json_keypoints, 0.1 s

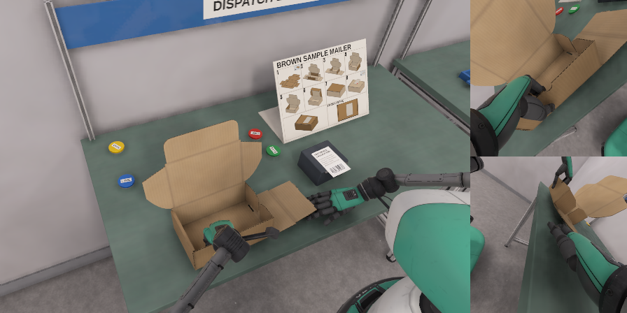R 371 -284 849, 11 24 -96, 36 89 26, 30, tips 57 103 74, 27 143 97, 4 154 102, -17 145 97, -40 123 85. L 420 85 940, -8 -1 -100, -95 31 7, 0, tips 16 -41 123, 20 -54 126, 4 -51 124, -13 -49 122, -27 -48 109. Base. Camera 53 371 1834, 53 -41 -74, -55 -83 7
{"right": {"points": [358.8, -313.7, 964.7, 362.5, -306.8, 842.4, 380.4, -262.2, 855.6], "thumb": [56.9, 103.4, 74.3], "index": [27.2, 143.1, 96.9], "middle": [4.2, 153.5, 102.0], "ring": [-17.5, 144.5, 97.4], "little": [-39.8, 122.8, 85.3]}, "left": {"points": [429.8, 85.8, 1059.9, 410.6, 87.8, 941.1, 429.5, 81.6, 939.6], "thumb": [15.7, -41.4, 123.4], "index": [19.7, -53.9, 125.9], "middle": [4.3, -51.5, 124.3], "ring": [-12.9, -48.6, 121.5], "little": [-27.5, -48.1, 108.6]}, "base": [0.0, 0.0, 0.000]}

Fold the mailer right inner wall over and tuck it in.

{"right": {"points": [358.9, -313.6, 964.7, 362.6, -306.8, 842.4, 380.5, -262.1, 855.6], "thumb": [56.0, 104.4, 74.5], "index": [27.4, 143.5, 97.1], "middle": [4.1, 153.5, 102.1], "ring": [-17.5, 144.5, 98.4], "little": [-39.6, 122.2, 85.3]}, "left": {"points": [414.8, 87.0, 1046.0, 406.0, 87.9, 925.9, 425.0, 81.6, 926.1], "thumb": [15.9, -72.4, 106.4], "index": [19.4, -30.8, 114.8], "middle": [4.8, -42.5, 119.3], "ring": [-12.4, -46.5, 120.5], "little": [-27.4, -48.7, 109.0]}}
